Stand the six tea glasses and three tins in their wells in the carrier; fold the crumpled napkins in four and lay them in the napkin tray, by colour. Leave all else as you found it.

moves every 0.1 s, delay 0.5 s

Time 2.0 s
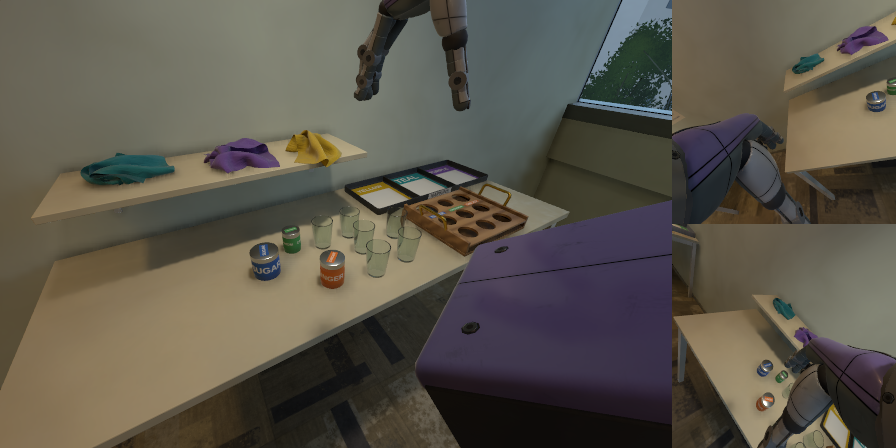C533 R518509336500600500420500560096t515488623i521606624m504606625r487607622e595495289 L449522273500600500580500440096t515512623i521394624m504394625r487393622e411496215 E447532

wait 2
B501497498
B503493495
B504489493
B505485492
B506482490
B507480488
B507477486
B508474484
B510471482
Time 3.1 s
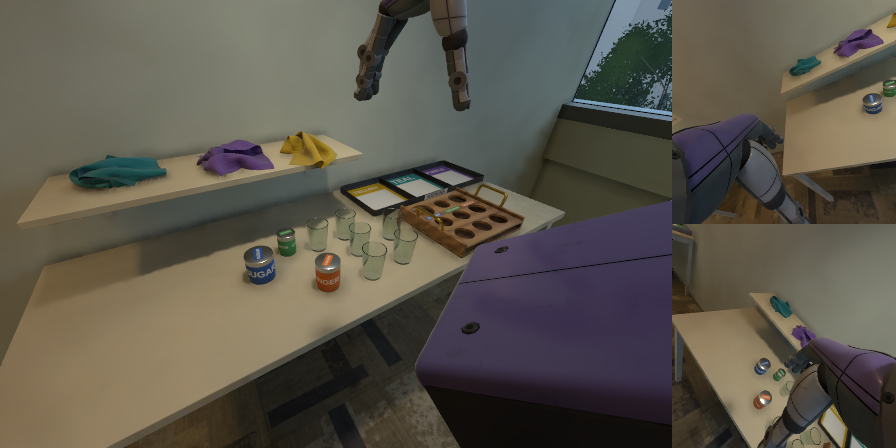C533 R518509336500600500420500560096t515488623i521606624m504606625r487607622e594495288 L449522273500600500580500440096t515512623i521394624m504394625r487393622e411496214 E447532

B511469481
B511467480
B511466479
B512463478
B512462477
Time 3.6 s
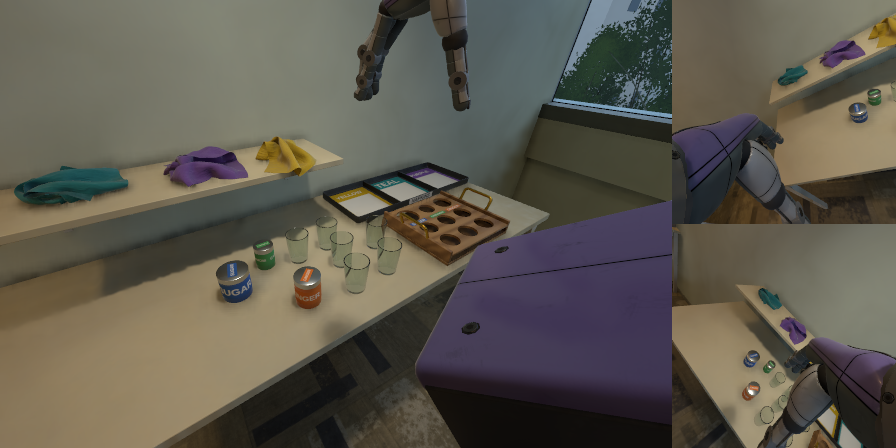C533 R518509336500600500420500560096t515488623i521606624m504606625r487607622e594495288 L449522273500600500580500440096t515512623i521394624m504394625r487393622e410496213 E447532

B512462477
B513461476
B513462477
B513461477
B512461477
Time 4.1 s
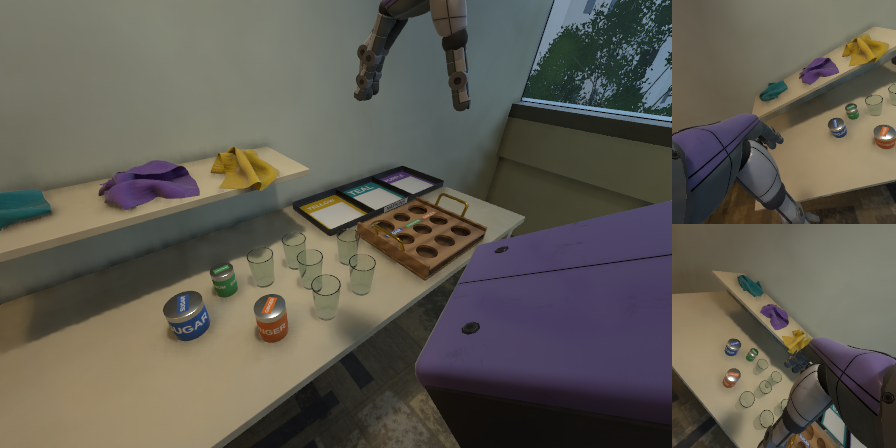C533 R518509336500600500420500560096t515488623i521606624m504606625r487607622e593495288 L449522273500600500580500440096t515512623i521394624m504394625r487393622e410496212 E447532

B512462477
B512464477
B512465478
B511466479
B510467481
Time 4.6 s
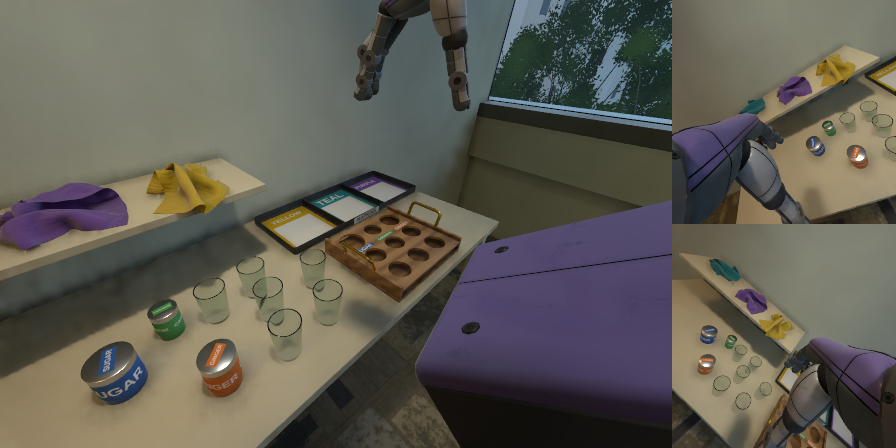C533 R518509336500600500420500560096t515488623i521606624m504606625r487607622e595495289 L449522273500600500580500440096t515512623i521394624m504394625r487393622e411496215 E447532

B510470482
B509473484
B508475485
B507478487
B507482488
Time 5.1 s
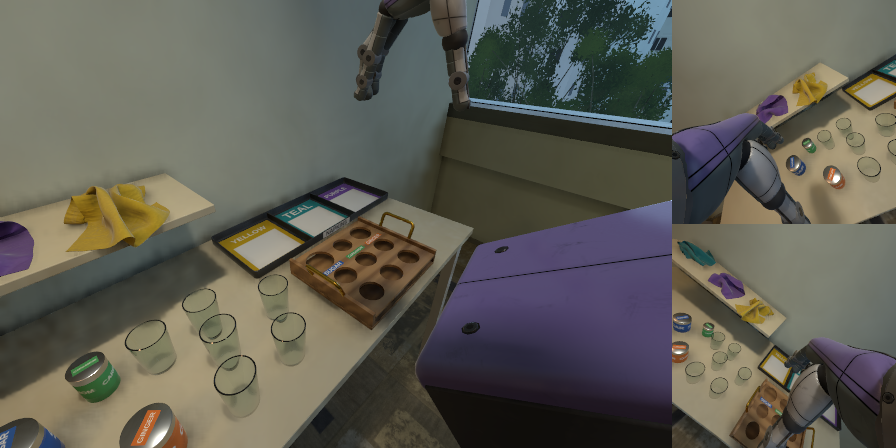C533 R518509336500600500420500560096t515488623i521606624m504606625r487607622e594495287 L449522273500600500580500440096t515512623i521394624m504394625r487393622e410496212 E447532

B506485490
B504488492
B503491495
B502494497
hold
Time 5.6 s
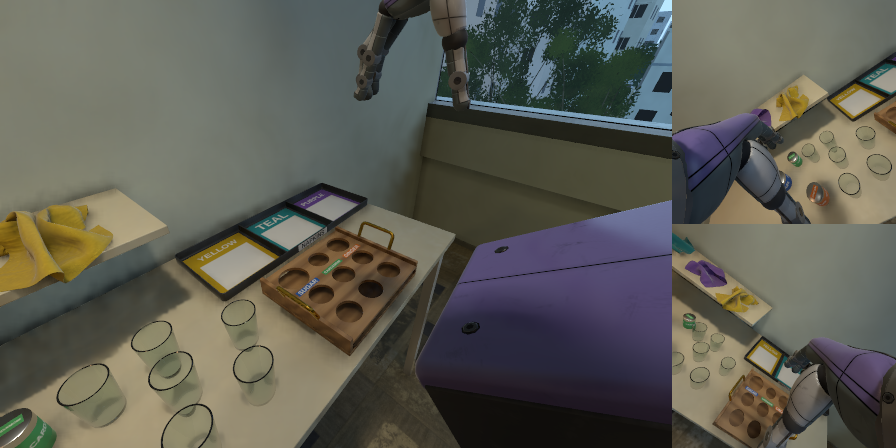C533 R518509336500600500420500560096t515488623i521606624m504606625r487607622e594495288 L449522273500600500580500440096t515512623i521394624m504394625r487393622e410496213 E447533

hold
hold
hold
hold
E502500
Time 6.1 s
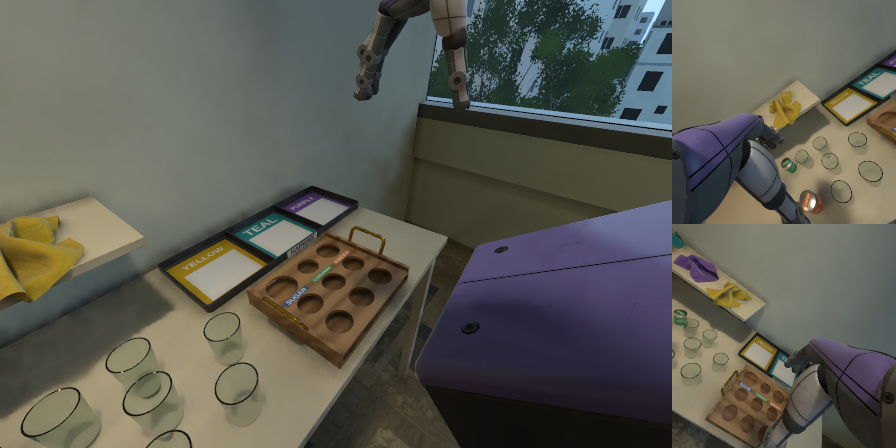C533 R518509336500600500420500560096t515488623i521606624m504606625r487607622e595495289 L449522273500600500580500440096t515512623i521394624m504394625r487393622e411496215 E447533

E516496
E536491
E549488
E543489
hold
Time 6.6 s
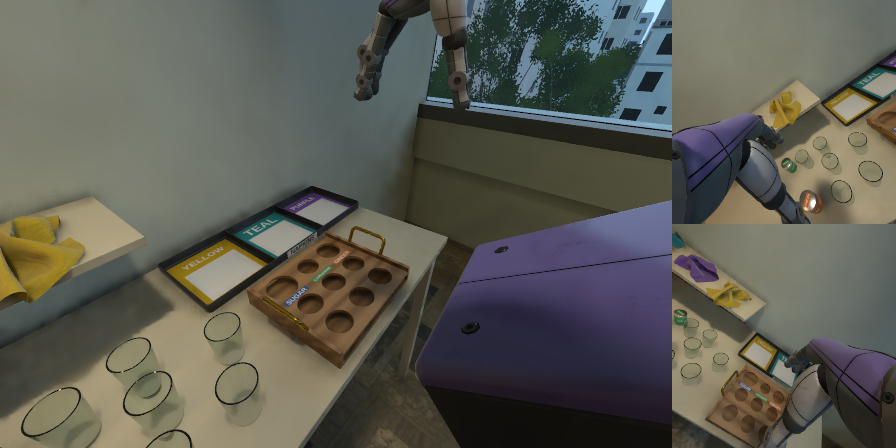C533 R518509336500600500420500560096t515488623i521606624m504606625r487607622e595495289 L449522273500600500580500440096t515512623i521394624m504394625r487393622e411496215 E447532

hold
hold
hold
hold
hold
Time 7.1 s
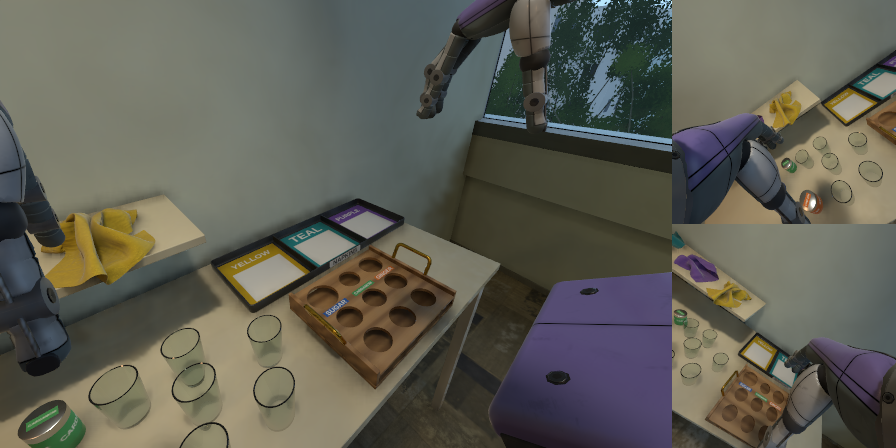C530 R538510329500600500433500574096t515488623i521606624m504606625r487607622e605496268 L458523281500600500567500426096t515512623i521394624m504394625r487393622e410497232 E458530

hold
hold
Ri501500500r500489501
Ri502500500m501500500r500458494
Ri502500500m502500500r502437467
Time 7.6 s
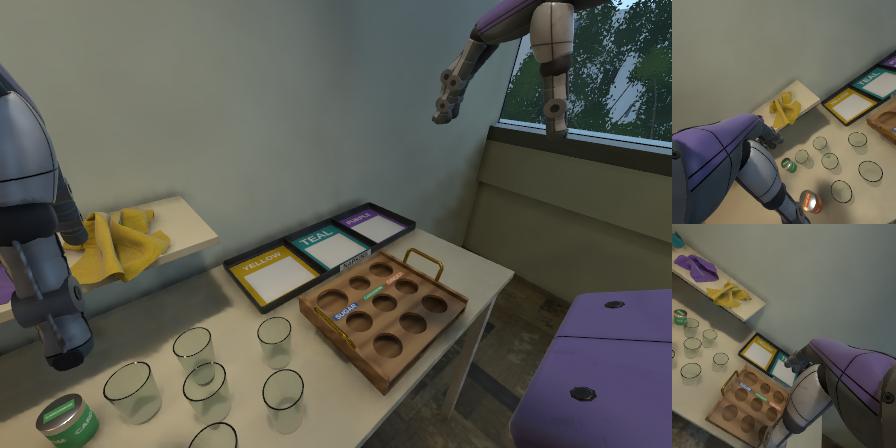C530 R540510329500600500434500575096t515488623i521606624m504606625r487607622e605496267 L459523282500600500566500425096t515512623i521394624m504394625r487393622e410497233 E459529

Rm502500500r503451448
Rr502480458
Rr501497480
Rr500499493
Rr500500495
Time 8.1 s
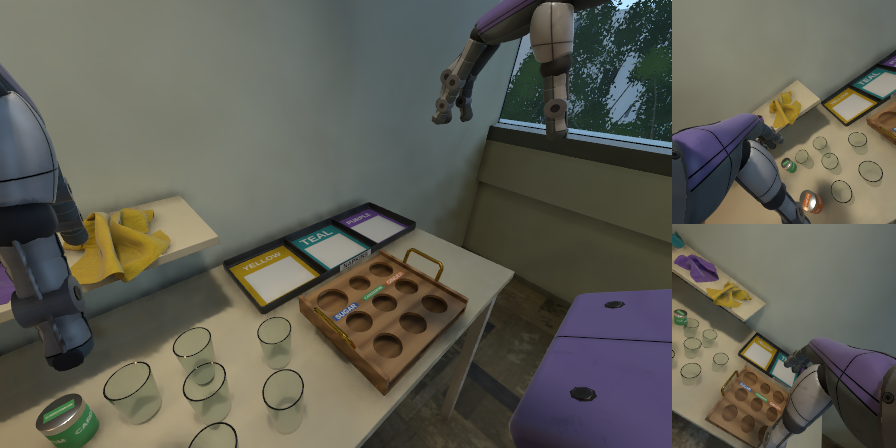C530 R540510329500600500434500575096t515488623i523605624m505606625r487575620e605496267 L459523282500600500566500425096t515512623i521394624m504394625r487393622e410497233 E459529

hold
L500500500500501499500
L499500501500502498500
L498501501500503496500e494511501
L498502501500504495500
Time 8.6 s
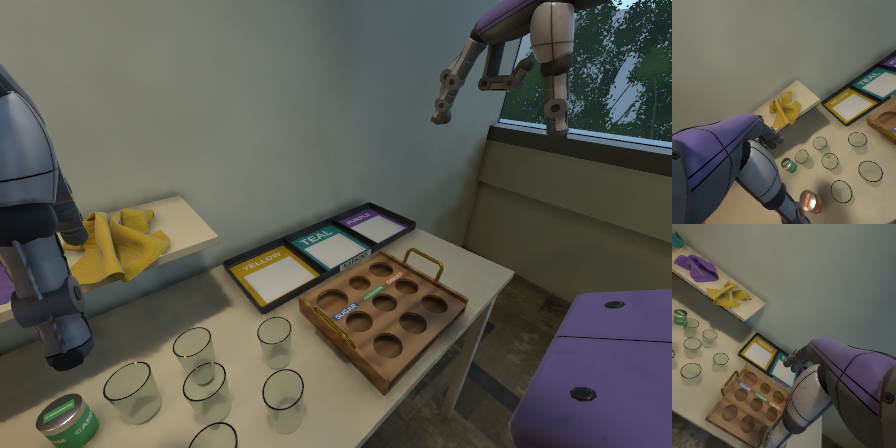C530 R540510329500600500434500575096t515488623i523606624m506606625r490539568e605496267 L459523282500600500566500425096t515512623i521394624m504394625r487393622e410497233 E459529

L497502502500506493500e490519501
L495501502500507492500e488524501
L492502502501507491500e487529500
L490503502501507490500e486532498
L487503502502507489500e485536496
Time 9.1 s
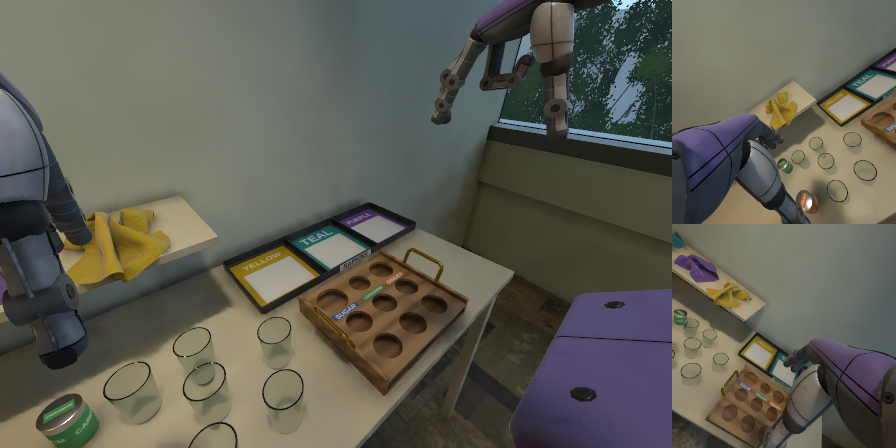C530 R540510329500600500434500575096t515488623i523606624m506606625r490540566e605496267 L459523282505600500563497422096t515512623i521394624m504394625r487393622e408500233 E459529

L483503502504507488500e486537492
L479506502504507488500e487542491
L475508501505506489500e489544489
L471510500506504489500e490546484
L467513498506503489500e492547480
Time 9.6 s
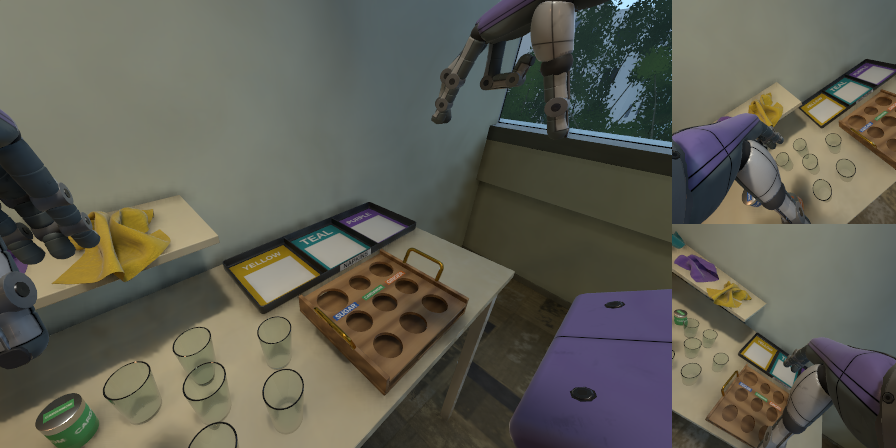C530 R540510329500600500434500575096t515488623i523606624m506606625r490540566e605496267 L456524283521598500552489415096t515512623i521394624m504394625r487393622e402512233 E459529

L462516496506501490500e495548478
L459520493507499492500e497548473
L455524489507497493500e500547468
L454527485506496495500e503543465
L453531481505495498500e506540463
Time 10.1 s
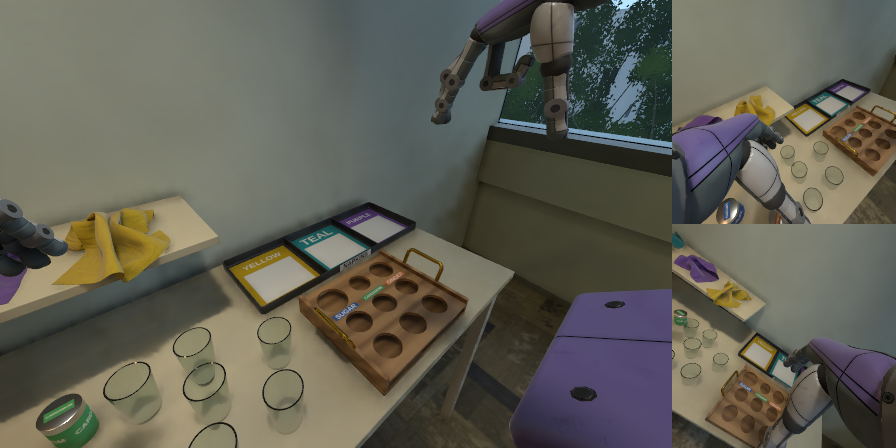C530 R540510329500600500434500575096t515488623i523606624m506606625r490540566e605496267 L441529284544590506538488408096t515512623i521394624m504394625r487393622e394541224 E459529

L453534477504493500500e509537461
L453536471503492502500e511533457
L456535467501492504500e513527457
L458535463499492505500e514521457
L461533460498492507500e515516457
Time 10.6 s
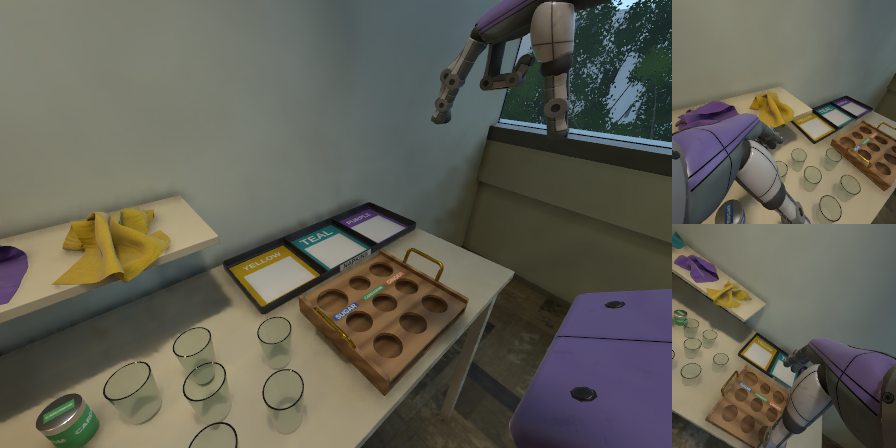C530 R540510329500600500434500575096t515488623i523606624m506606625r490540566e605496267 L417542277553582520542494409096t515512623i521394624m504394625r487393622e395565207 E459529

L464531457496492509500e515512458
L467529455494493510500e515507459
L471525455493494510500e514502461
L474520456492495510500e513498464
L477517457492496510500e513496467
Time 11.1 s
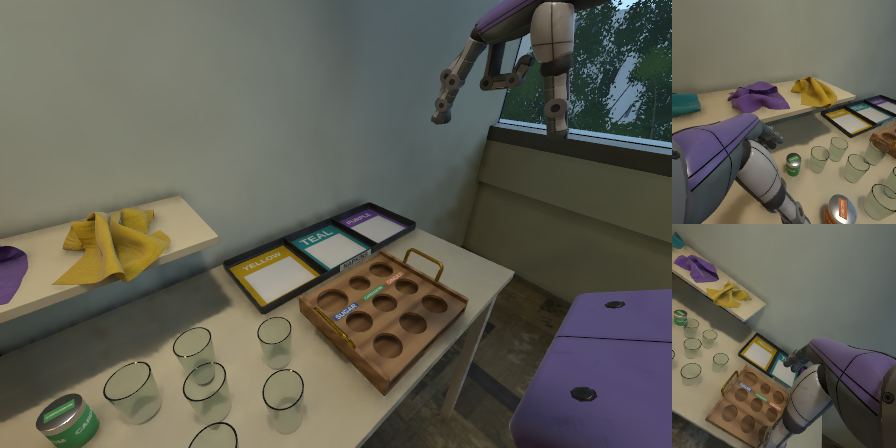C530 R540510329500600500434500575096t515488623i523606624m506606625r490540566e605496267 L394560261545584529554499416096t515512623i521394624m504394625r487393622e401578187 E459529

L480513459491497510500e512494470
L483509462491498510500e510492473
L485506466491499509500e509491476
L487504469491499509500e507490479
L490502474492500508500e506491482
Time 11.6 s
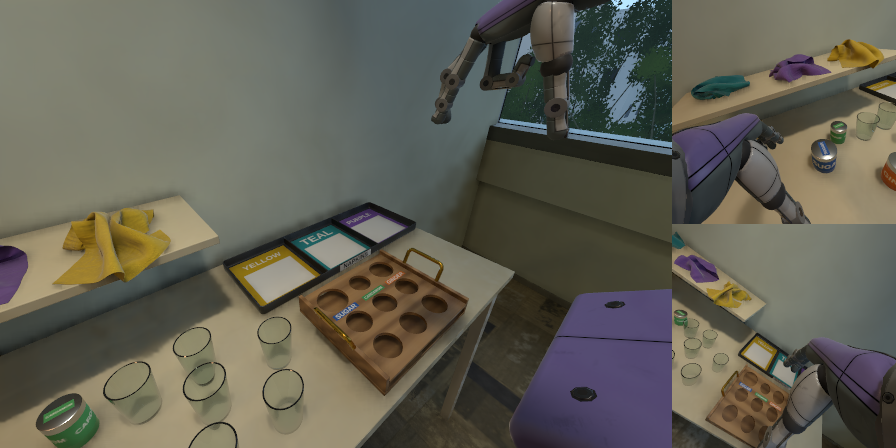C530 R540510329500600500434500575096t515488623i523606624m506606625r490540566e605496267 L377574236525594523564502423096t515512623i521394624m504394625r487393622e409582165 E459529

L492501478493500506500e505492486
L493499482494500505500e504492489
L495499487496500504500e503494491
L496500491497500503500e502496494
L498500495e501498497
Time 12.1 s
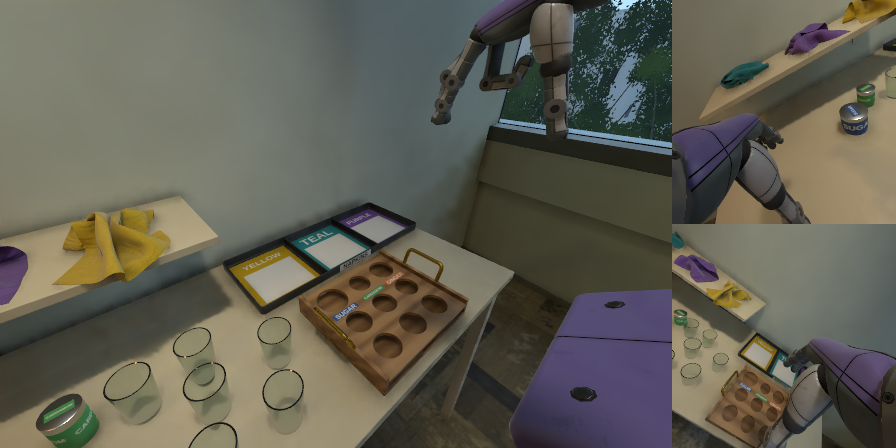C530 R540510329500600500434500575096t515488623i523606624m506606625r490540566e605496267 L367578215506600507566501425096t515512623i521394624m504394625r487393622e416577149 E459529

hold
hold
hold
hold
R500501501
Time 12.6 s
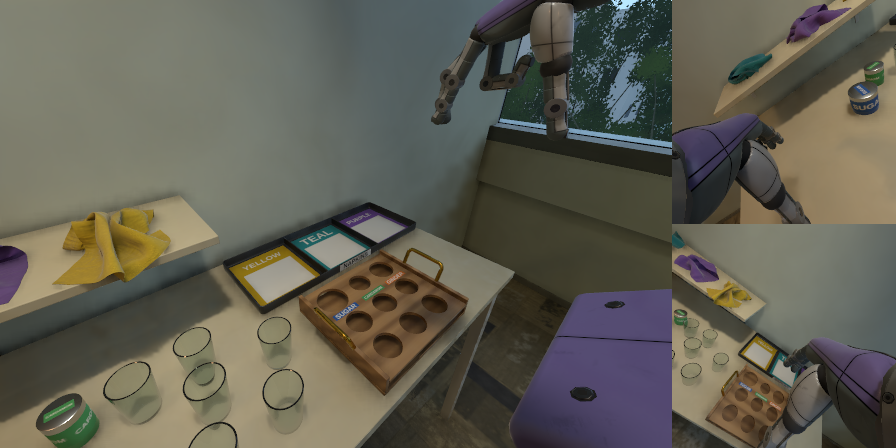C530 R540510329500600500434500575096t515488623i523606624m506606625r490540566e605496267 L364578208500600500566500425096t515512623i521394624m504394625r487393622e417575145 E459529

R500504504499500501500
R499507506498500501500e502508511
R498510509498500502500e503512516
R497513512497499502500e503513518
R496516513496499502500e502515521
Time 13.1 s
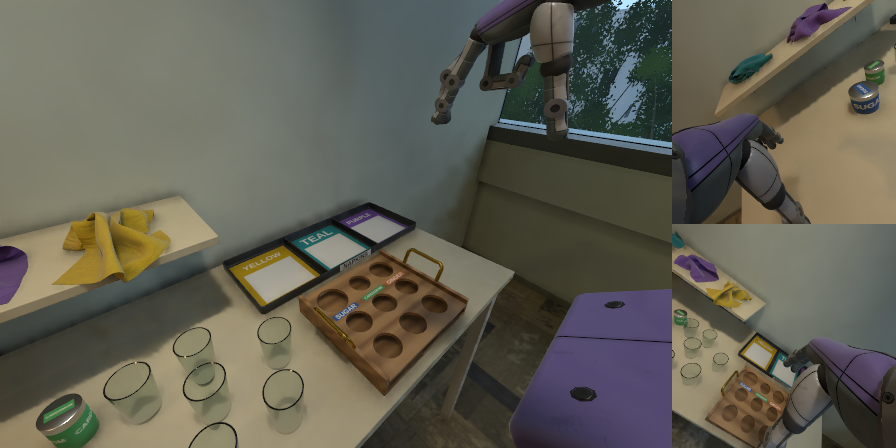C530 R540510329500600500434500575096t515488623i523606624m506606625r490540566e605496267 L364578208500600500566500425096t515512623i521394624m504394625r487393622e417575145 E459529

R494520515496499502500e501519525
R491523516496499502500e499522528
R487526517495499503500e497524531
R482528518494498503500e494526534
R478530518495498502500e490527536
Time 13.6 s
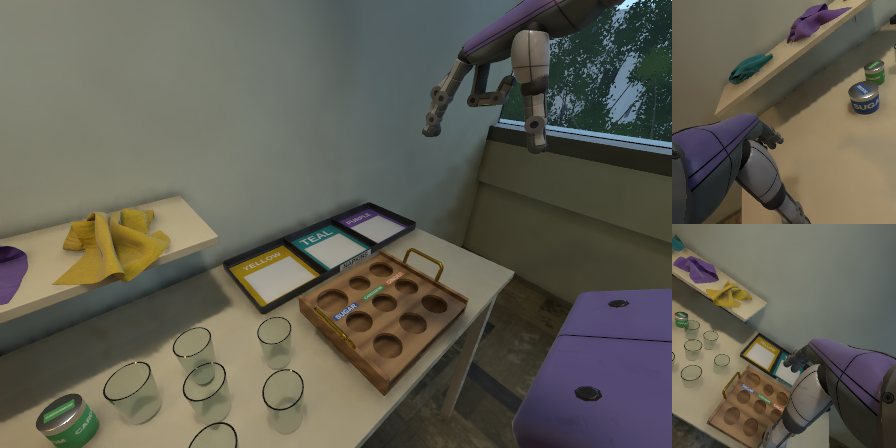C530 R538517334497600495433502574096t515488623i523606624m506606625r490540566e606502276 L364578208500600500566500425096t515512623i521394624m504394625r487393622e417575145 E459529

R473532516495497501500e486530538
R467534514495496501500e481532539
R462535512495496501500e476532539
R456535509495496500500
R451534506495496499500
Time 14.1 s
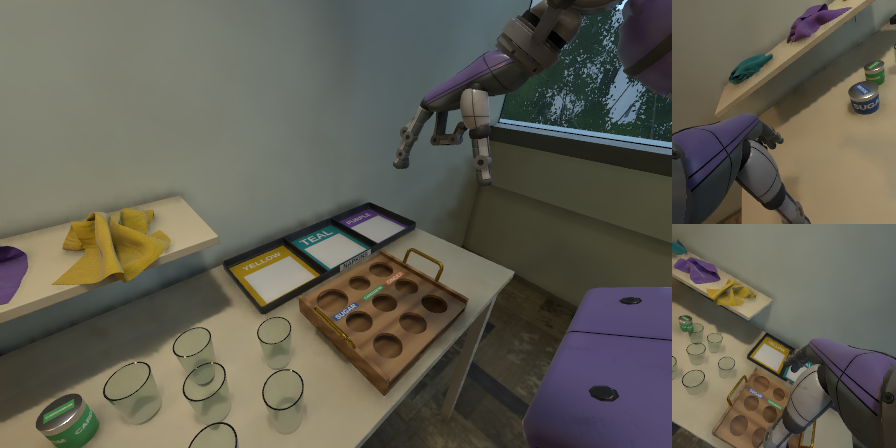C530 R531529342492599486431505572096t515488623i523606624m506606625r490540566e605512289 L364578208500600500566500425096t515512623i521394624m504394625r487393622e417575145 E459529

R446536502495496499500
R442536497496496498500e456529531
R439534492498496498500e451525527
R436532487499496497500e446523524
R435531482500497497500
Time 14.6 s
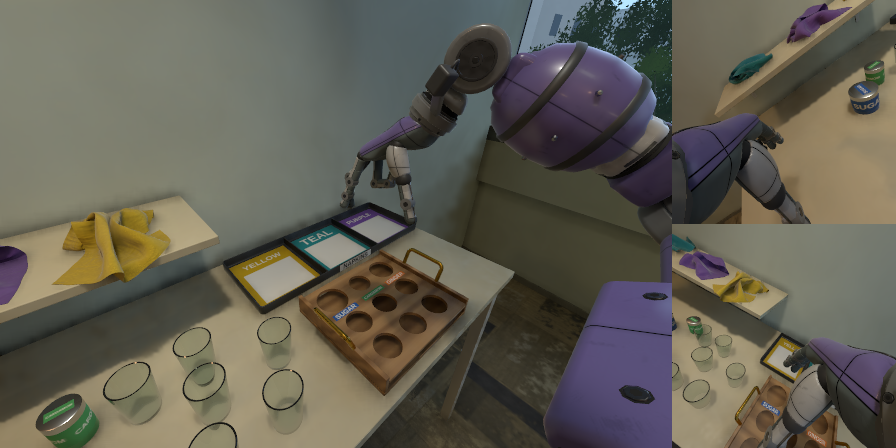C530 R508550348493596474426513566096t515488623i523606624m506606625r490540566e589533315 L364578208500600500566500425096t515512623i521394624m504394625r487393622e417575145 E459529

R434528476501496497500
R436524471502496497500
R438521466503496498500
R440518461505496499500
R444515458506496499500
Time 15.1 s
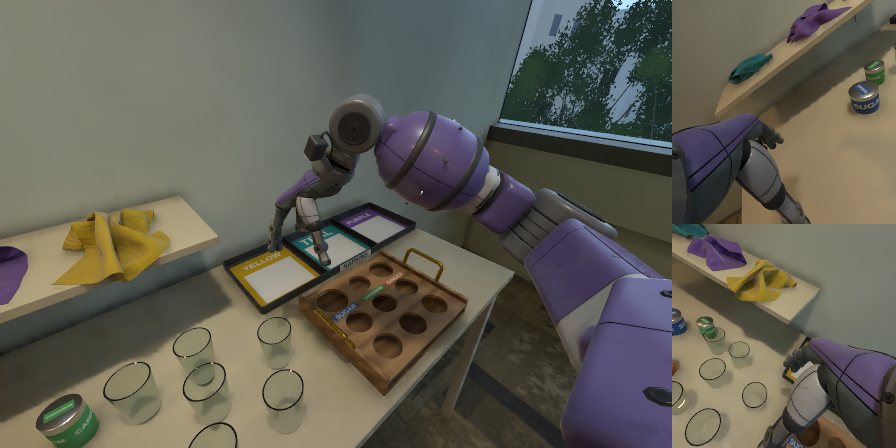C530 R479566344500595469422520560096t515488623i523606624m506606625r490540566e567545327 L364578208500600500566500425096t515512623i521394624m504394625r487393622e417575145 E459529

R448511456507496500500
R452507455507495501500
R457505455507495502500
R462503456507496502500
R467502457507496503500e462497484
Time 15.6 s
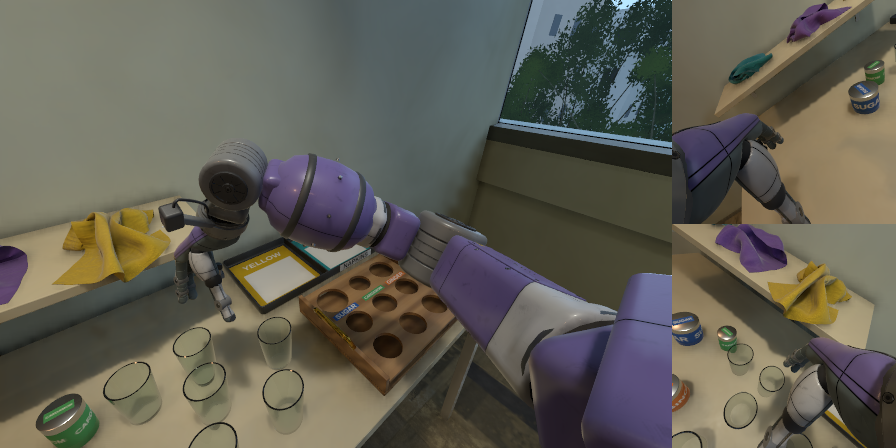C530 R445578327507596474419521554096t515488623i523606624m506606625r490540566e534554331 L364578208500600500566500425096t515512623i521394624m504394625r487393622e417575145 E459529

R472500460506497503500
R476499464506497504500
R480499466505497504500
R484499471504497503500
R488498477504498502500
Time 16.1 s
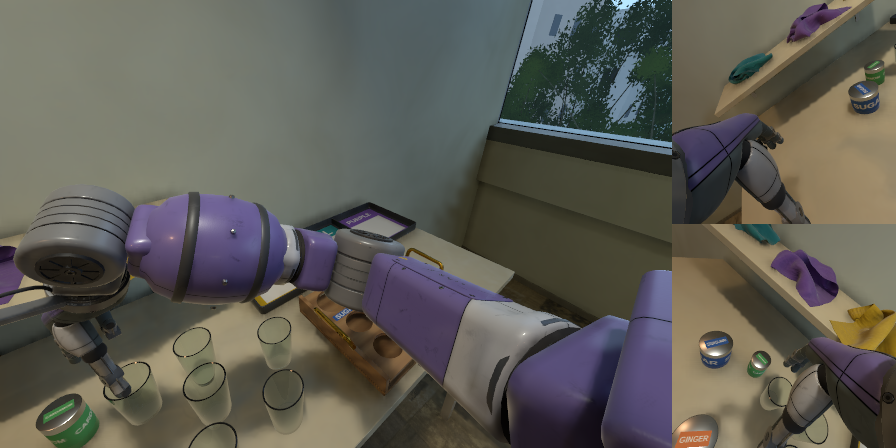C530 R421582303507599488414513550096t515488623i523606624m506606625r490540566e507556324 L364578208500600500566500425096t515512623i521394624m504394625r487393622e417575145 E459529

R491498482503498502500
R494499488
R497500494501499501500
hold
hold
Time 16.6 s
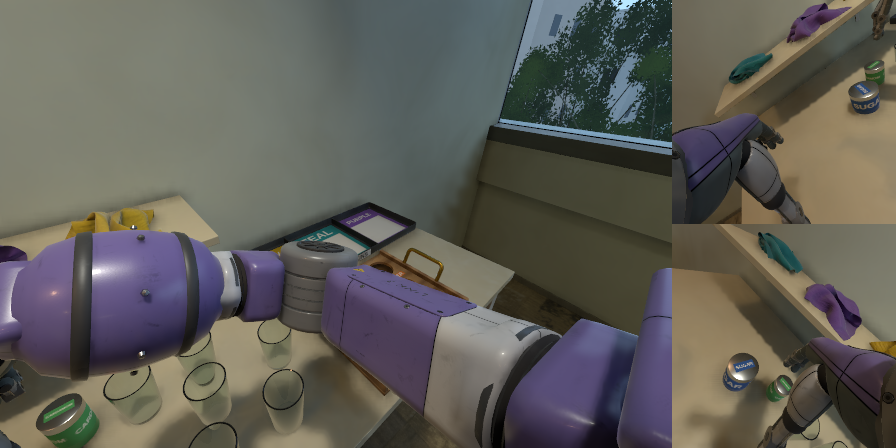C530 R409581284502600498411502546096t515488623i523606624m506606625r490540566e490555314 L364578208500600500566500425096t515512623i521394624m504394625r487393622e417575145 E459529

R492506500
R483513500i500499500
R474519498t500501501m500499500
R468523497t500502501i500498501m500497500e484501483
R466526497t500506502i500497501m500496500e482491484
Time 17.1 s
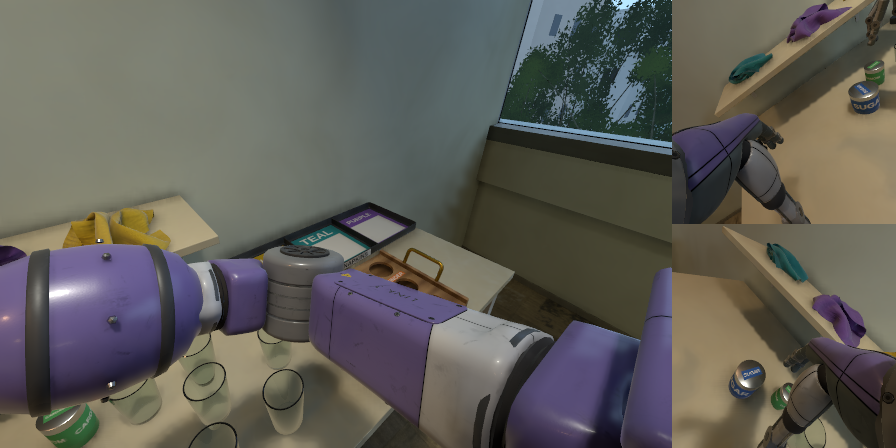C530 R407581281500600500410500544096t515488623i523606624m506606625r490540566e488555312 L364578208500600500566500425096t515512623i521394624m504394625r487393622e417575145 E459529

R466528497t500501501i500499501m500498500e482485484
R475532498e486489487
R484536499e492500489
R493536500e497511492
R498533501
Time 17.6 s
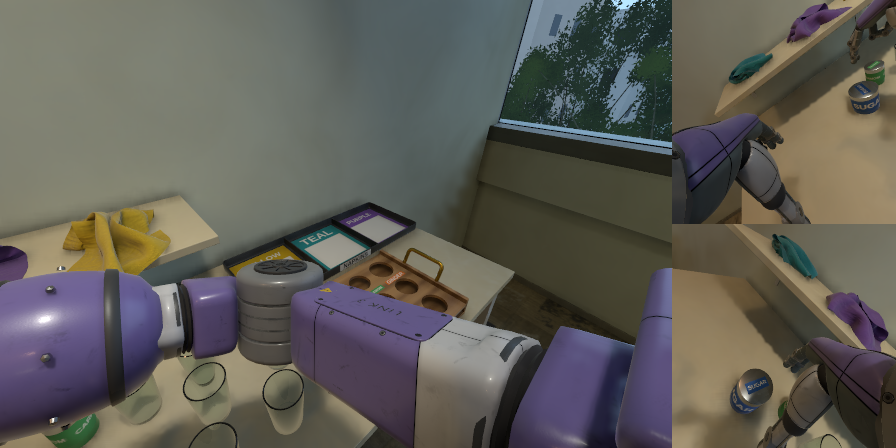C530 R395590280501600500410501544096t515489623i523604625m506604625r490540566e483556307 L364578208500600500566500425096t515512623i521394624m504394625r487393622e417575145 E459529

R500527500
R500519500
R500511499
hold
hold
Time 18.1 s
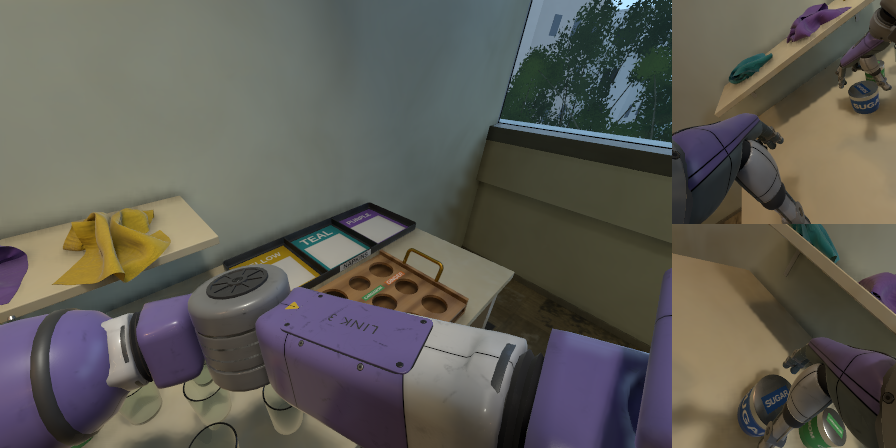C530 R385608279501600500410501544096t515490624i523603625m506603625r490540566e476554299 L364578208500600500566500425096t515512623i521394624m504394625r487393622e418575145 E459529

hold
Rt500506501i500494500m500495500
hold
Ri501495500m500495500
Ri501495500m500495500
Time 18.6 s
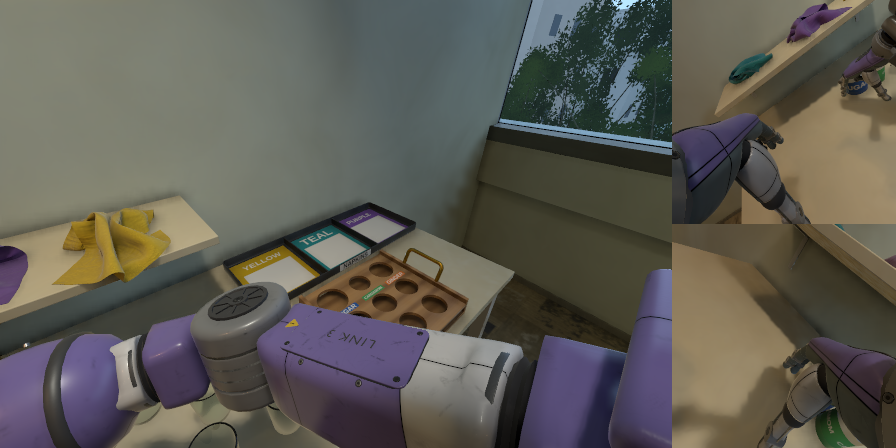C530 R385615279500600500410500544096t515490624i523603625m506603625r490540566e476558298 L364578208500600500566500425096t515512623i521394624m504394625r487393622e417575145 E459529

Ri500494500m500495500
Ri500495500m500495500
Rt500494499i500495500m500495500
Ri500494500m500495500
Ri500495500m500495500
